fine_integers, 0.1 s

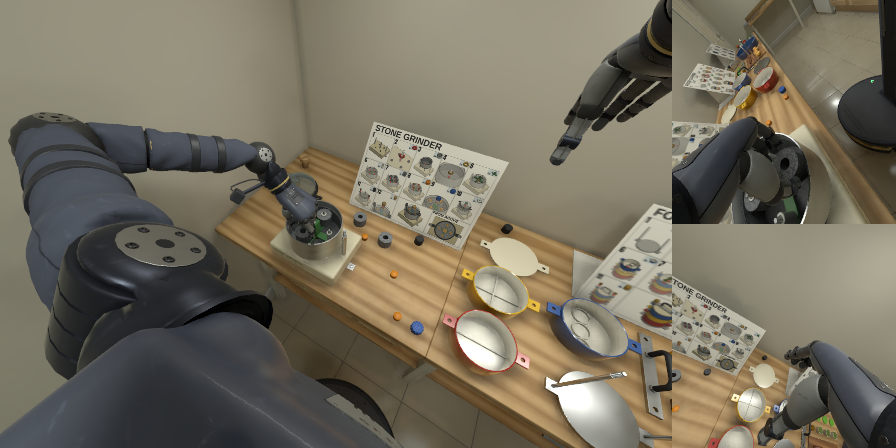R 550 3 517, 0 0 -100, 100 0 0, 96, tips 15 -12 123, 21 106 124, 4 106 125, -13 107 122, -28 104 102. L 365 385 158, 2 -1 -100, -14 99 -1, 25, tips 16 -20 124, 15 -73 125, 6 -45 63, -10 -43 56, -22 -42 51. Base. Head 40 52. Camera 108 49 711, 48 40 -78, 64 -77 0
55001,274,51682,-22213,-22215,16,9600,1493,-1199,12308,2112,10565,12424,394,10618,12530,-1256,10668,12163,-2816,10436,10223,36543,38499,15751,-2189,31108,-126,2472,1602,-1962,12431,1545,-7345,12532,626,-4523,6273,-969,-4333,5565,-2187,-4192,5100,0,0,0,6984,9004

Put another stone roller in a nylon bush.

54969,256,51703,-22218,-22220,1,9600,1493,-1193,12310,2112,10562,12425,393,10616,12531,-1256,10666,12164,-2816,10434,10224,36558,38518,15632,-2191,31100,-122,926,1623,-3790,12059,1734,-5564,12143,629,-4448,6252,-979,-4357,5546,-2132,-4118,5119,-12,2,0,6972,9000
